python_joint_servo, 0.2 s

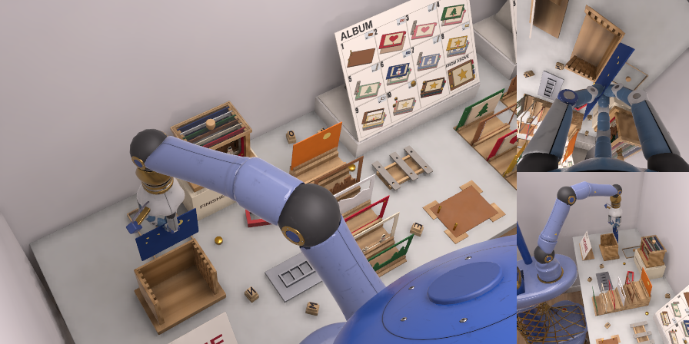R joints -18 28 -1 80 -1 71 25, 553 149 257, 3 -1 -100, 99 -13 3, 0, tips 0 -8 147, 6 5 145, -5 5 146. Torso joints 530. Base. Camera -142 461 1424, 47 -37 -80, -63 -78 0
arm.servo_j([-0.308, 0.484, -0.010, 1.395, -0.014, 1.238, 0.429])
arm.gripper.move(0.000)
arm.move_thumb(0.000, -0.008, 0.147)
arm.move_index(0.006, 0.005, 0.145)
arm.move_middle(-0.005, 0.005, 0.146)
torso.move(0.530)
base.move(0.000, 0.000, 0.000)

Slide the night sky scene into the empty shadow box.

arm.servo_j([-0.327, 0.509, -0.005, 1.405, -0.014, 1.198, 0.453])
arm.gripper.move(0.001)
arm.move_thumb(0.000, 0.006, 0.139)
arm.move_index(-0.008, -0.004, 0.136)
arm.move_middle(0.009, -0.005, 0.136)
